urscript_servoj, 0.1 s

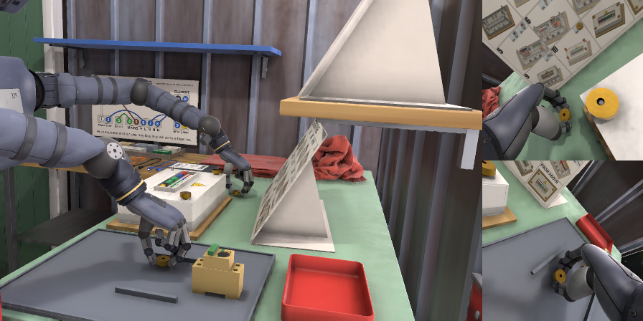R joints 97 55 -114 105 58 -44 54, 579 -240 849, 0 0 -100, 98 22 0, 20, tips 15 28 124, 24 63 125, 7 63 126, -10 41 59, -21 41 53. L joints 92 50 -110 81 74 -40 34, 664 310 839, -1 0 -100, -99 13 1, 19, tips 15 -29 124, 24 -64 125, 6 -64 125, -10 -41 58, -21 -41 52. Torso joints 625. Base. Camera 774 -968 1192, -8 98 -19, 99 9 5
servoj([1.7004, 0.9682, -1.9950, 1.8397, 1.0157, -0.7746, 0.9348]) # right
rq_move(203) # right
set_thumb([0.015, 0.028, 0.124]) # right
set_index([0.024, 0.063, 0.125]) # right
set_middle([0.007, 0.063, 0.126]) # right
set_ring([-0.010, 0.041, 0.059]) # right
set_little([-0.021, 0.041, 0.053]) # right
servoj([1.6073, 0.8780, -1.9132, 1.4067, 1.2911, -0.6905, 0.5946]) # left
rq_move(203) # left
set_thumb([0.015, -0.029, 0.124]) # left
set_index([0.024, -0.064, 0.125]) # left
set_middle([0.006, -0.064, 0.125]) # left
set_ring([-0.010, -0.041, 0.058]) # left
set_little([-0.021, -0.041, 0.052]) # left
set_torso([0.625])
set_base([0.000, 0.000, 0.0000])

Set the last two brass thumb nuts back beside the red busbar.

servoj([1.7440, 0.9797, -1.9853, 1.8575, 1.0663, -0.8072, 0.9045]) # right
rq_move(241) # right
set_thumb([0.016, 0.036, 0.122]) # right
set_index([0.023, 0.060, 0.124]) # right
set_middle([0.006, 0.059, 0.124]) # right
set_ring([-0.010, 0.041, 0.058]) # right
servoj([1.6400, 0.8897, -1.8965, 1.4226, 1.3158, -0.7311, 0.5742]) # left
rq_move(242) # left
set_thumb([0.016, -0.037, 0.122]) # left
set_index([0.023, -0.060, 0.124]) # left
set_middle([0.006, -0.059, 0.124]) # left
set_little([-0.021, -0.041, 0.053]) # left
set_torso([0.626])
set_base([0.000, 0.000, -0.0002])
